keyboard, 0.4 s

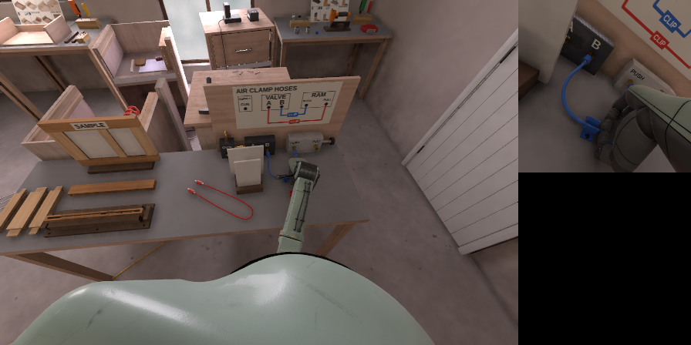R 155 802 564, 0 100 4, 8 -4 100, 0, tips 23 45 129, 26 62 131, 8 54 76, -14 51 67. Base. Head 28 53. Camera 1601, 0 80 60, 100 0 0

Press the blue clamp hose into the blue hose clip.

> z18 thumb -2 -25 7 index -4 26 6 middle 0 -1 11 ring 0 -2 9
